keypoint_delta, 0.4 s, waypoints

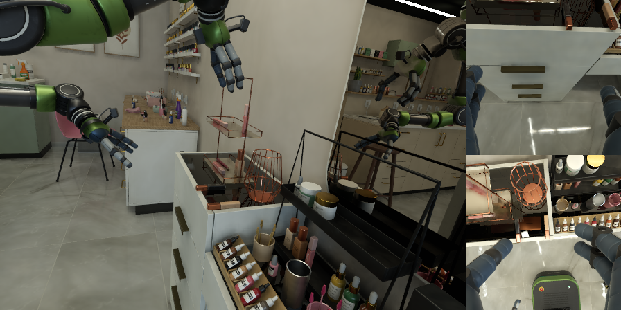R -9 21 653, 36 92 14, 36 0 -93, 69, tips 0 -44 145, 12 42 147, -12 42 147. L -293 271 752, 73 65 23, 29 2 -96, 126, tips 0 75 145, 12 -74 147, -12 -74 147. Camera 1231, 3 30 95, 99 -11 0

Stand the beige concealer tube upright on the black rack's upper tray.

R500599499498500505501500497t500500500i500500500m500500500 L500599499500500501500499501
